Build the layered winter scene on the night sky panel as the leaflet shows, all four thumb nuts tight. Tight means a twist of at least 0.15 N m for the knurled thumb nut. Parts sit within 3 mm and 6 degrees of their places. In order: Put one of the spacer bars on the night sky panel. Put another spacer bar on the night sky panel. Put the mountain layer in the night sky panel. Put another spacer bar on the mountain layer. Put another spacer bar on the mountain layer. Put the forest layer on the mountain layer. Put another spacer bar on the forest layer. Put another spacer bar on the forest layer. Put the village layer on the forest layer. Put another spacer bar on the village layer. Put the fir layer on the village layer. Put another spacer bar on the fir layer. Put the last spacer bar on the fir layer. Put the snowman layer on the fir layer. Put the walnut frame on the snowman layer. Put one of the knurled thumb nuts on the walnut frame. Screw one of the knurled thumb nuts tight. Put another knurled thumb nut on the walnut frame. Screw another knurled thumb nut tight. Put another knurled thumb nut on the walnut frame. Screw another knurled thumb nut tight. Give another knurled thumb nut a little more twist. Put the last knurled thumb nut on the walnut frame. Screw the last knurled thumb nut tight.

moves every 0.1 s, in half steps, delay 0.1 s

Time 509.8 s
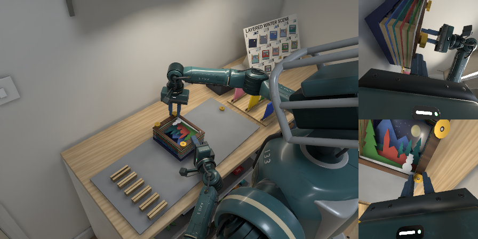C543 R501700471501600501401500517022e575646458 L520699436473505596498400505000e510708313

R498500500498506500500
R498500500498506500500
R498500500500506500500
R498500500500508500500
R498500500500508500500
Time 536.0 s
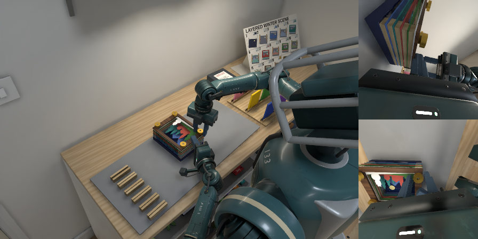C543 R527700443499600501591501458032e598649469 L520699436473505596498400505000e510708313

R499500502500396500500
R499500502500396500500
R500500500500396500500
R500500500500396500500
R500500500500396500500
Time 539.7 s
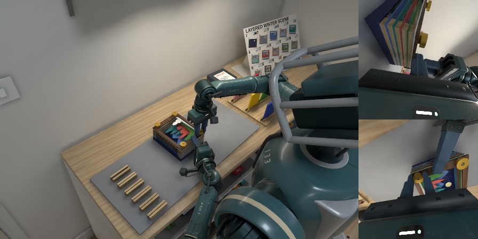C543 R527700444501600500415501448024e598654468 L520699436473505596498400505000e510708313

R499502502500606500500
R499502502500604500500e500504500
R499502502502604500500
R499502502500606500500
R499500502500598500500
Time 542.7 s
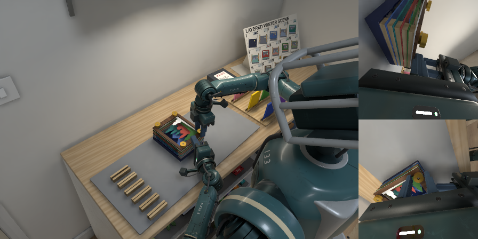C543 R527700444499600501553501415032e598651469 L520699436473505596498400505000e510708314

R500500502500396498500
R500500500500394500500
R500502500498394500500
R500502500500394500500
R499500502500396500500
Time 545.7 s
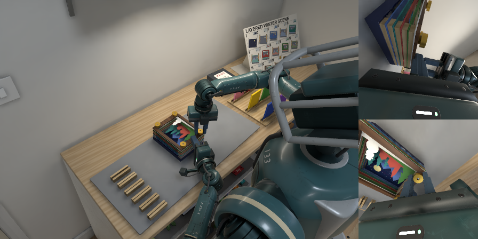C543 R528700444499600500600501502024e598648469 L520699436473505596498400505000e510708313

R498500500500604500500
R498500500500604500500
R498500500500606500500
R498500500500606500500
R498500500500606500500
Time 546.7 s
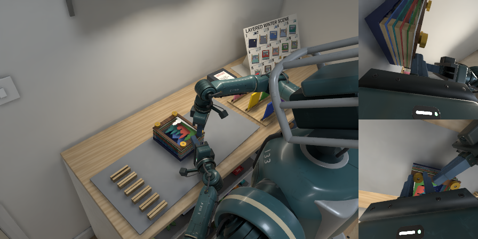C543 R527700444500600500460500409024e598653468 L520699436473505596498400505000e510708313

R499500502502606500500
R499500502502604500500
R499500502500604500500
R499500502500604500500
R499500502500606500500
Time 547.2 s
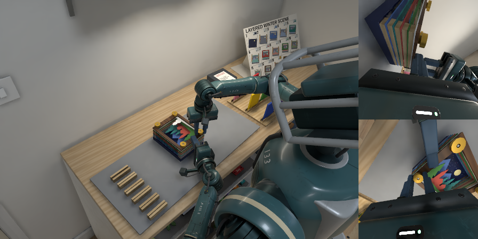C543 R527700444501600500401501485024e598655468 L520699436473505596498400505000e510708314

R499500502500606500500
R498500500500604500500
R498500500500598500500
R498500500500560500500
R498500500500520500500
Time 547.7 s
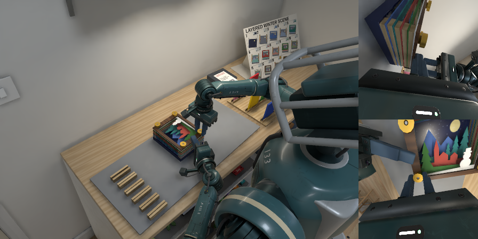C543 R528700445501600500430501571023e598658467 L520699436473505596498400505000e510708313

hold
hold
R496500501500498500509
hold
hold
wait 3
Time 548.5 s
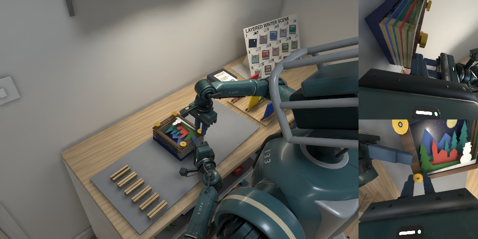C543 R527700445501600500433501574027e598658467 L520699436473505596498400505000e510708313

R500502500500492500500
R502502500500454500500
R500502500500416500500
R500502500500398500500
R500500500500394500500
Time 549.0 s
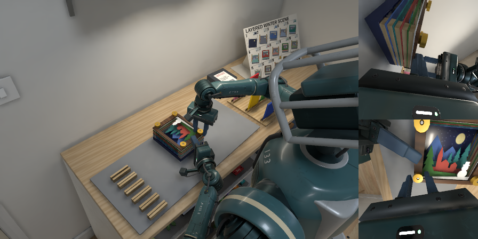C543 R527700444501600500408501539032e598657467 L520699436473505596498400505000e510708313

R500500500500396500500
R499500502500394500500
R500500502500394500500
R500500500500396500500
R500502500500396500500
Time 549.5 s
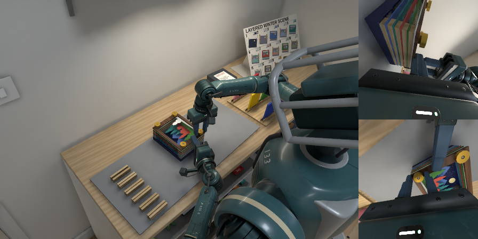C543 R527700444500600501418501442032e598654468 L520699436473505596498400505000e510708313

R498502500500396500500
R498500500500394500500
R498500500500394500500
R500502500500394500500
R500500502500396500500
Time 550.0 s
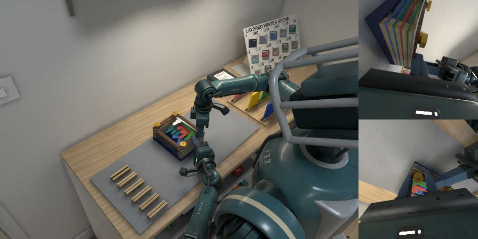C543 R527700444500600501505501400032e598652468 L520699436473505596498400505000e510708313

R500500502500394500500
R498500500500396498500
R498500500500396498500
R500502500500396500500
R500502500500396500500
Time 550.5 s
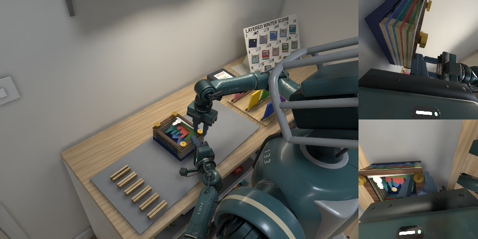C543 R527700444500600500587500451032e598650469 L520699436473505596498400505000e510708313

R500500502500394500500
R500500502500396500500
R500500500500396500500
R498500500500394500500
R498500500500394500500
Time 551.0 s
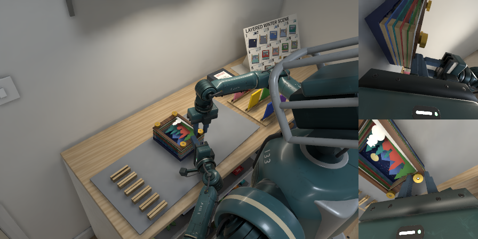C543 R528700444499600500588501547032e598648469 L520699436473505596498400505000e510708313

R499500502500394498500
R500500502500402498500
R500502500500440500500
R500502500500480500500
hold
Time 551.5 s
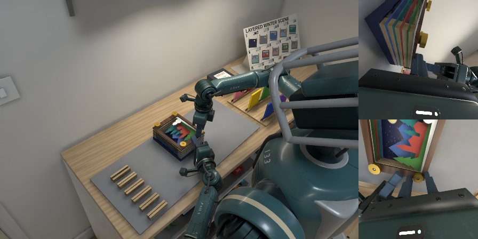C543 R528700444500600500530500595032e598647469 L520699436473505596498400505000e510708313

hold
R500500500500500500490
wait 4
R499502502500500500497
hold
hold
R499502502500546500500e498494500
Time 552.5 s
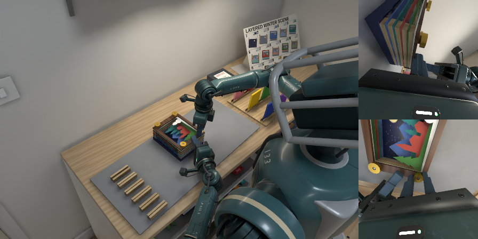C543 R528700444500600499530501595024e598647469 L520699436473505596498400505000e510708314

R499502502500590500500
R499502502500604500500
R499502502500604500500
R499502502500606500500
R499502502500606500500
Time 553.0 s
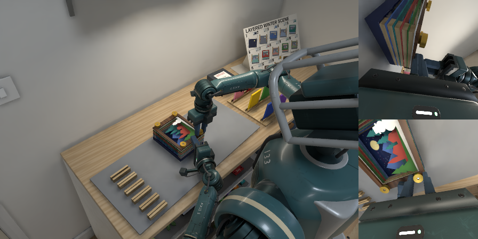C543 R528700444500600499586501551024e598647469 L520699436473505596498400505000e510708314

R499502502500606500500
R499502502500604500500
R499502502500604500500
R499502502500606500500
R499502502502606500500
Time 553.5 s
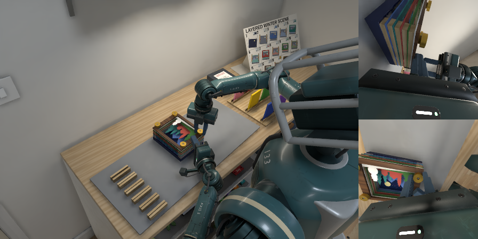C543 R527700443499600500589500454024e598649469 L520699436473505596498400505000e510708314

R499502502502604500500
R499500502500606500500
R499500502500604500500
R499500502500606500500
R499500502500606500500
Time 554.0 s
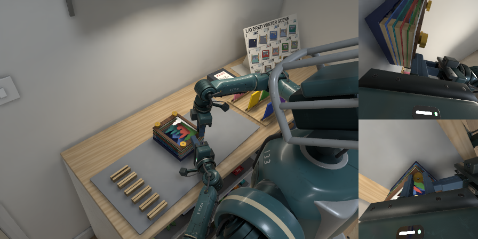C543 R527700444500600500509500400024e598651468 L520699436473505596498400505000e510708314

R499500502502606500500
R499502502502606500500
R500502502500604500500
R500500500500478500506
hold
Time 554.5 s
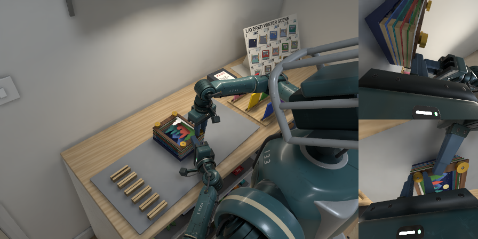C543 R527700444500600500420500440024e598654468 L520699436473505596498400505000e510708314

hold
hold
hold
R500500500500498500490
hold
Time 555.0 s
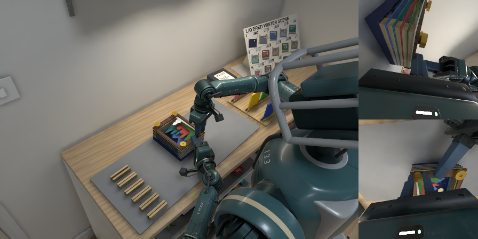C543 R527700444500600501441501419023e598653468 L520699436473505596498400505000e510708314

R500500500500500500500
R500500500500506500500
R500500502500512500500
R500500500500514500500
R500500500500512500500
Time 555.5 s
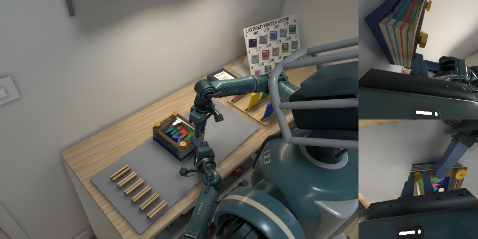C543 R527700444500600501438501421022e598653468 L520699436473505596498400505000e510708314

R500500500500512500500
R500500500500514500500
R500500500500514500500
R500500500500512500500
R500500500500512500500
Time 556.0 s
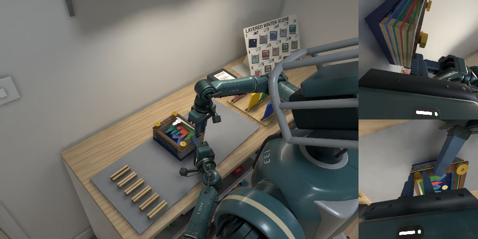C543 R527700444500600500429501430022e598654468 L520699436473505596498400505000e510708314

R500500500500512500500
R500500500500514500500
R500500500500514498500
R498500500500512500500
R498500500500512500500
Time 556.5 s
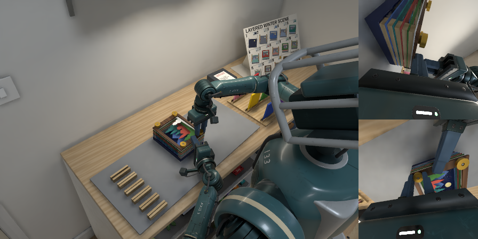C543 R527700444501600500421501439022e598654468 L520699436473505596498400505000e510708314

R500500500500514500500
R500500500500514500500
R500500500500514500500
R500500500500514500500
R500500500500514500500
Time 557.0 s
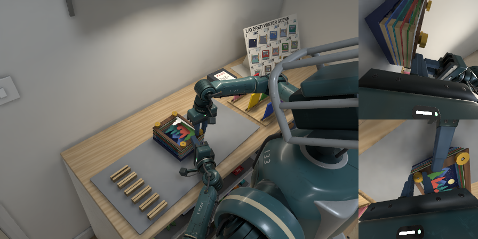C543 R527700444501600500414501449022e598655468 L520699436473505596498400505000e510708314

R498500500500512500500
R498500500500512500500
R498500500500514500500
R498500500500510500500
R498500500500506500500
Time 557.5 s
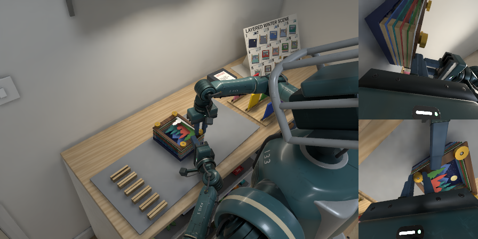C543 R527700444501600500408501460022e598655468 L520699436473505596498400505000e510708314

R498500500500506500500
R498500500500506500500
R498500500500506500500
R498500500500506500500
hold
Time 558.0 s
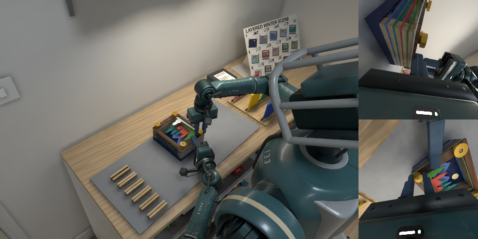C543 R527700444501600500407501464022e598655468 L520699436473505596498400505000e510708314

R498500500500504500500
R498500500500506500500
R498500500500506500500
R498500500500506500500
R498500500500506500500
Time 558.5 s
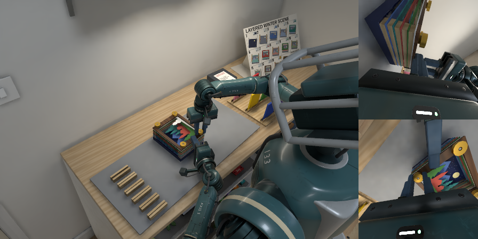C543 R527700444501600500405501468022e598655468 L520699436473505596498400505000e510708314

R498500500500506500500
R498500500500506500500
R498500500500506500500
hold
R498500500500504500500
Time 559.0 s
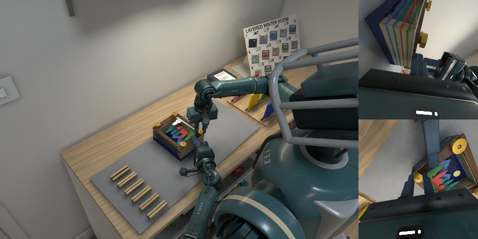C543 R527700444501600500404501472022e598655468 L520699436473505596498400505000e510708314

R498500500500506500500
R498500500500506500500
R498500500500506500500
R498500500500506500500
R498500500500506500500
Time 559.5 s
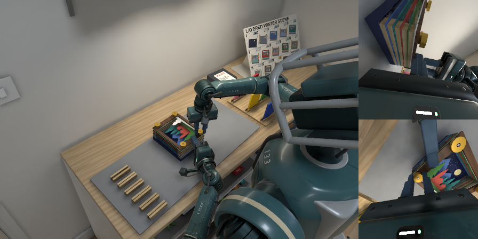C543 R527700444501600500403501476022e598655467 L520699436473505596498400505000e510708314

R498500500500506500500
R498500500500506500500
R498500500500506500500
R498500500500506500500
R498500500500506500500
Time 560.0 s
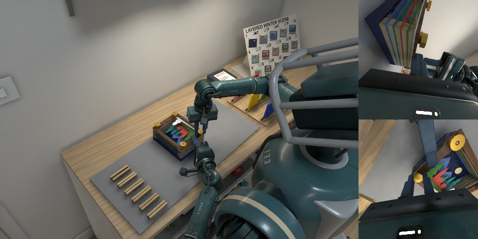C543 R527700444501600500402501480022e598656467 L520699436473505596498400505000e510708314

R498500500500506500500
R498500500500506500500
R498500500500506500500
R498500500500506500500
R498500500500506500500
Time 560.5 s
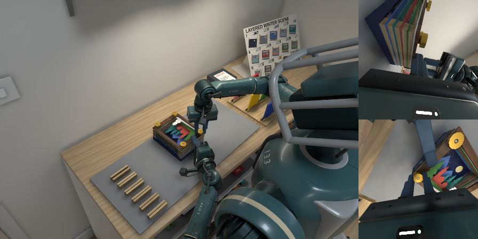C543 R527700444501600500401501484022e598656467 L520699436473505596498400505000e510708314

R498500500500506500500
R498500500500506500500
R498500500500506500500
R498500500500506500500
R498500500500506500500
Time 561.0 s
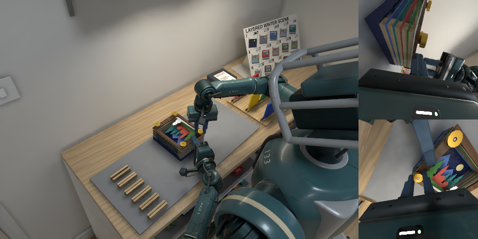C543 R527700444501600500401501488022e598656467 L520699436473505596498400505000e510708314

R498500500500506500500
R500500500500500500500
hold
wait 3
R500500500500502500500
R500500500500506500500
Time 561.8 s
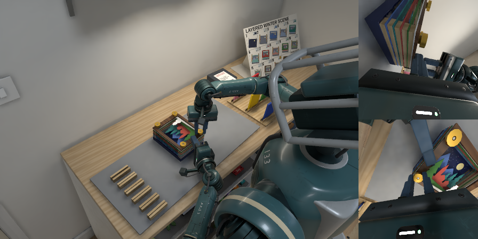C543 R527700444501600500400501490022e598656467 L520699436473505596498400505000e510708314

R500500500500512500500
R500502500500512500500
R498502500500510500500
R498502500500508500500
R498502500500506500500
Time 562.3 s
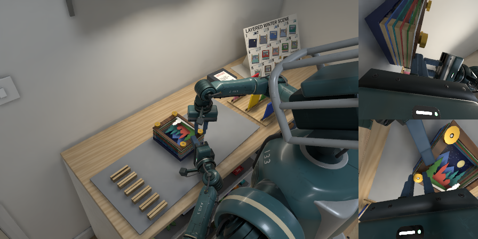C543 R527700444501600500400501497022e598656467 L520699436473505596498400505000e510708314

R498502500500506500500
hold
R498502500500506500500
hold
R498502500500506500500
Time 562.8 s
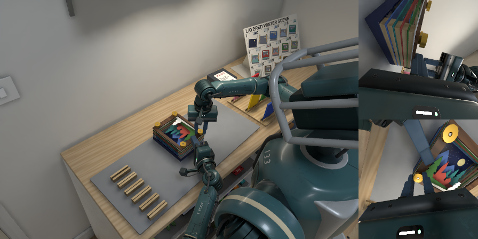C543 R527700444501600500400501500022e598656467 L520699436473505596498400505000e510708314

R498502500500506500500
R498502500500506500500
R498500500500506500500
R498500500500506500500
R498500500500508500500
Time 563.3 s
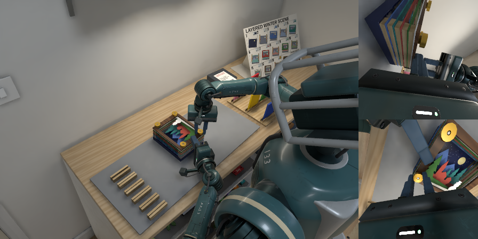C543 R527700444501600500400501504022e598656467 L520699436473505596498400505000e510708314

R498500500500510500500
R498500500500508500500
hold
hold
R498500500500504500515
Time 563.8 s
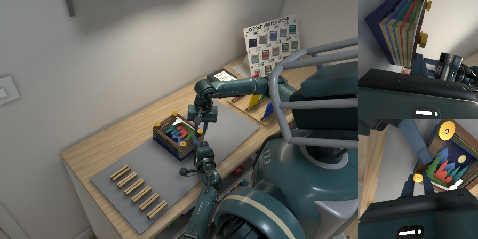C543 R527700444501600500400501508022e598656467 L520699436473505596498400505000e510708314

R498500500500504500514
hold
R500502502
R500500502
R500496502
R500488500
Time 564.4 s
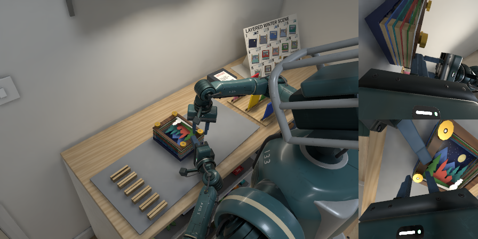C543 R527700444501600500400501509036e597657467 L520699436473505596498400505000e510708314

R500482500
R498474500
R498466500
R498464500498500500509e498464507
R500462500e500452508
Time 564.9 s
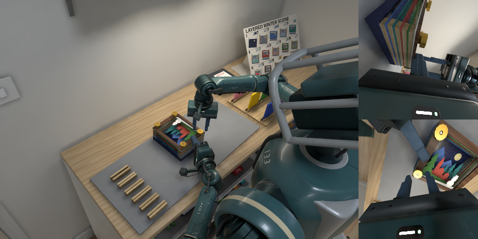C543 R527694444501600501400501509036e597654468 L520699436473505596498400505000e510708314

R500470502e500460506
R500486502e499484502
hold
hold
hold
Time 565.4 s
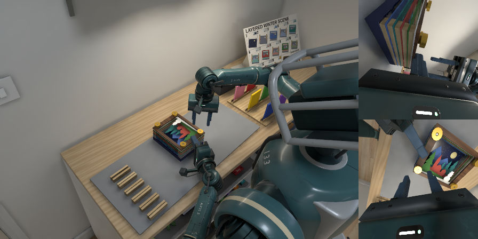C543 R527688445501600500400501509045e597646469 L520699436473505596498400505000e510709314

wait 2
R502490501500500500508 L500508500
R507478502500500500517 L500504498
R514472507e512474505 L499496496
R520474507500500500513e520466507 L500488490
R525476510e527474508 L501478481
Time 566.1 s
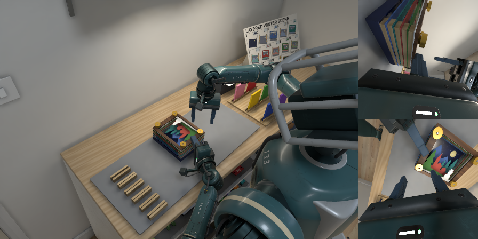C543 R529684445501600500400501509062e598644470 L520699436472507596498400507000e509708314

R530478513500500500508 L504476474
R535480516 L504478466
R539480515500500498509 L502476460500500500522
R541482516 L503476456
R541486516500500500508 L505476453500500500540
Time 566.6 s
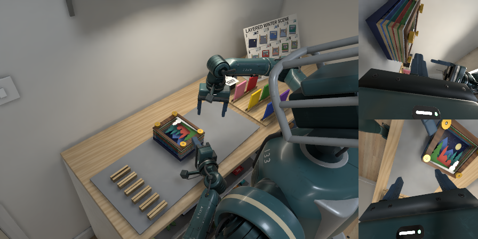C543 R537678449501600500400501510087e607639472 L520692428473508596498400507000e507706308

R541486516 L506478451500500500536
R541486516500500500509 L506480449500500500540
R541490515 L504482451502500500540
R539492515500500498506 L505484453502500500540
R537492516 L503486456500500500540e493494465
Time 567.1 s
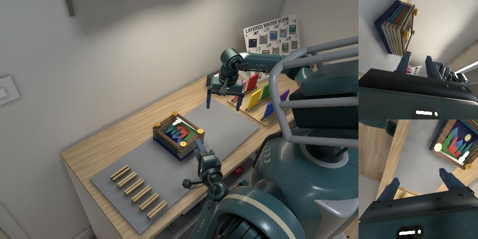C543 R549674453500600500400501509104e619638473 L522686414473507596498400507045e505704297

R532492513 L502488460500498500540e494494468
R527494510 L504492466500500500540
R521494509 L503494472500500500539
R514498507 L503498481
R509500504 L501498489
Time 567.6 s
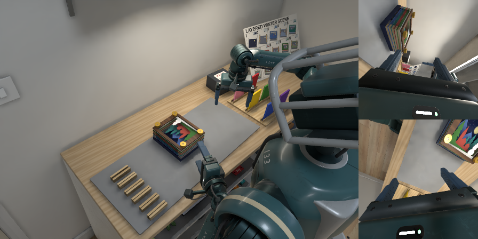C543 R557672457501600500400501510110e627638472 L523683404473508596498400507090e504701288

R504500501
R502500501 L500500498
hold
R500500500
hold
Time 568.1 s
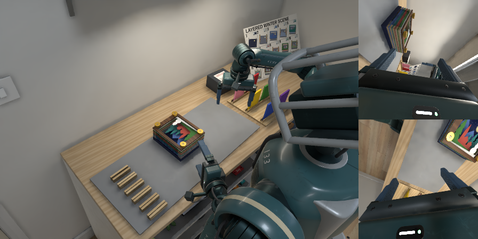C543 R558672457501600500400501510110e629638472 L523683402473507596497400507110e504701286

hold
hold
R500498498
hold
R500500500
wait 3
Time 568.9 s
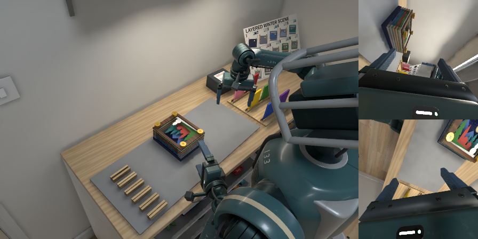C543 R558672457501600500400501510110e629638472 L523683402473507596497400507110e504701286

hold
hold
hold
hold
hold
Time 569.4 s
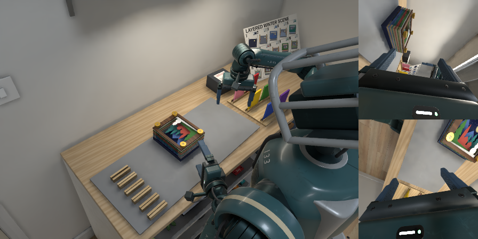C543 R558672457501600500400501510110e629638472 L523683402473507596497400507110e504701286

done
